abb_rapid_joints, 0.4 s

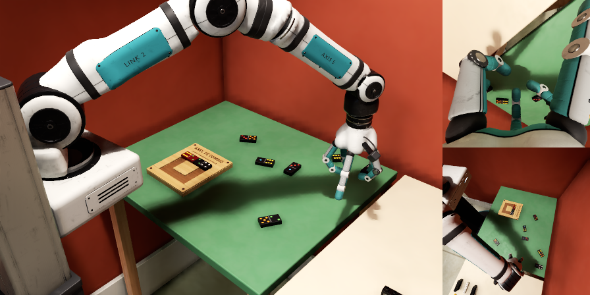R joints 33 58 70 0 52 -116, 618 -367 862, 1 0 -100, 12 99 0, 39, tips 0 -28 132, 113 -36 129, 16 22 133, -17 23 133, -63 -21 152. Torso joints 705. Base. Camera -294 -705 1535, 65 55 -53, 63 -78 -3
MoveAbsJ [33.4,57.5,69.8,0.2,52.2,-116.4], vmax, fine, tool0;
g_MoveTo 39.3;
Set_thumb [0.0,-27.6,132.3];
Set_index [112.9,-36.3,129.2];
Set_middle [16.1,22.1,132.8];
Set_ring [-16.6,22.6,132.6];
Set_little [-63.4,-20.5,151.9];
Set_torso [705.0];
Set_base [0.0,0.0,0.0];

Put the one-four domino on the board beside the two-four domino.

MoveAbsJ [33.4,57.8,69.4,0.1,52.4,-116.3], vmax, fine, tool0;
g_MoveTo 39.1;
Set_thumb [0.0,-27.9,132.8];
Set_index [112.1,-36.1,129.8];
Set_middle [16.2,22.2,132.8];
Set_ring [-16.6,22.7,132.5];
Set_little [-36.5,-12.1,151.1];
Set_base [18.8,2.3,0.0];
